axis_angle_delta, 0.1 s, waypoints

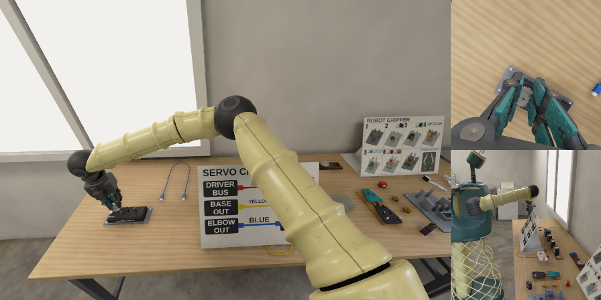R 632 383 899, 14 3 -99, 19 -98 0, 18. Base. Head -6 37. Camera 137 -9 1493, 80 -8 -60, -10 -99 0

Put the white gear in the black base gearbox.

position: 0.0 0.0 -0.9; rotation: -0.01 0.09 1.00 0.6; gripper: 1.2
base: 0.0 0.0 -0.1
head: 0.1 0.1
